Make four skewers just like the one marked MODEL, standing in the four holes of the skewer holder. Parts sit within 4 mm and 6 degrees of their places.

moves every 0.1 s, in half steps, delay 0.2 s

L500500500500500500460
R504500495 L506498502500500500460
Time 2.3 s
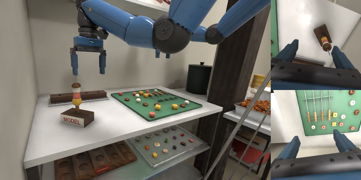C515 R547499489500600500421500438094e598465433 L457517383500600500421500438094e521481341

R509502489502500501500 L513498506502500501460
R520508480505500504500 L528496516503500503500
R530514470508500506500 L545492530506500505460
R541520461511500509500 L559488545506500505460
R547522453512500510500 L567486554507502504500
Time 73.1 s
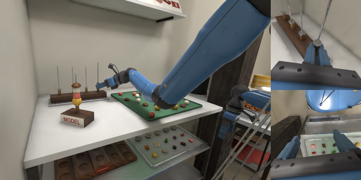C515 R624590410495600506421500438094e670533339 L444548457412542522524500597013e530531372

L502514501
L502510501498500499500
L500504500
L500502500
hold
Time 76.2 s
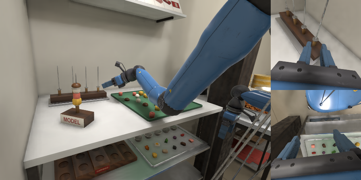C515 R624590410495600506421500438094e670533339 L456545455414545525523491597040e535536368

L517498504528494476500
L519496503528492476500
L519496503526492475500
L517496504525492474500
L517496504525492474500
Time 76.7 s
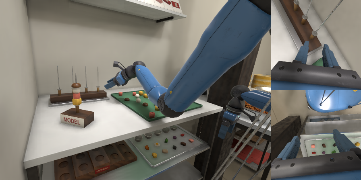C515 R624590410495600506421500438094e670533339 L461544455423555533512463592040e535537366

L519498503523490472500
L519498503522488471500
L522496502520488473500
L522496502520486473500
L520496501519486471500
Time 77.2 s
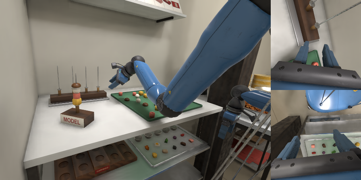C515 R624590410495600506421500438094e670533339 L466543456435566539491443581040e534536366

L520496501517486470500
L520496501514484470500
L520496501513482469500
L522496502513482469500
L522498502512482471500
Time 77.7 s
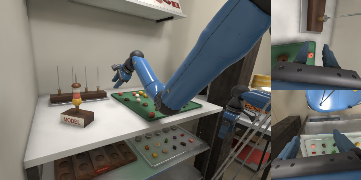C515 R624590410495600506421500438094e670533339 L472542457449575542462437568040e532535368

L520498501513480472500
L520498501515480473500
L520498504515480473500
L520500507515478473500
L520500507516478474500
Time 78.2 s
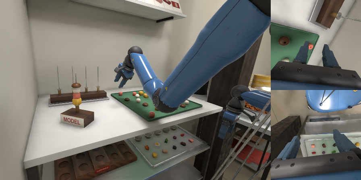C515 R624590410495600506421500438094e670533339 L477542458462581544435443550040e530533369

L519498505515478476500
L516500506513478475500
L518500507515478473500
L519502508515478473500
L520502507512478473500
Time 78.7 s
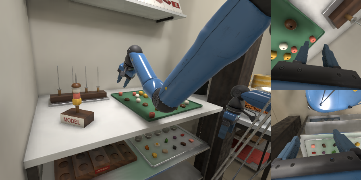C515 R624590410495600506421500438094e670533339 L483542460472583549414456525040e530533369

L519502505512478473500
L519502505512478473500
L520502507510478472500
L519500508509478471500
L518500507508478472500
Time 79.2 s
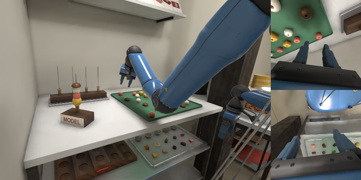C515 R624590410495600506421500438094e670533339 L488543462483583554402479501040e530534368

L520500507506478471500
L520500507504478470500
L520500507504478470500
L519500505503478471500
L519500505503478471500
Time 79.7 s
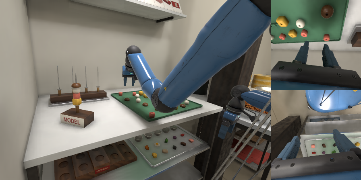C515 R624590410495600506421500438094e670533339 L493543464494583556402507479040e529533369

L519500505502478470500
L519502505499478470500
L518502507498478472500
L519502505498480472500
L519500505496478471500
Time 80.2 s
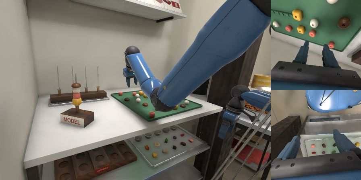C515 R624590410495600506421500438094e670533339 L499543465505583556415533459040e529532370

L519500505494478469500
L520500504493478471500
L517500504493478471500
L519500505492478472500
L520500504489478473500
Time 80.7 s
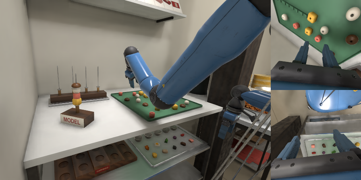C515 R624590410495600506421500438094e670533339 L504544467516582554438551441040e527531371

L520500504489478473500
L520502504489478473500
L520500504488478474500
L520500504485480474500
L519502503485480474500
